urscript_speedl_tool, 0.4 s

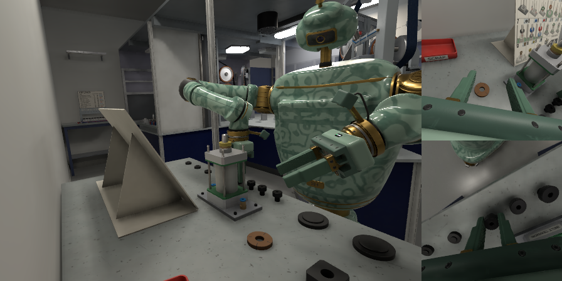R 79 247 683, -1 100 -1, 32 0 -95, 23. L 134 140 393, -89 44 10, 12 0 99, 57. Base. Camera 1125, -1 18 98, 100 5 0

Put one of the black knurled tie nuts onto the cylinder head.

speedl(in_tool([-0.004, -0.001, -0.184, 0.02, -0.01, -0.13]), a=5) # right
rq_move(255) # right
speedl(in_tool([0.000, 0.000, 0.000, 0.00, 0.00, 0.00]), a=5) # left
rq_move(124) # left
set_base([0.000, 0.000, 0.000])
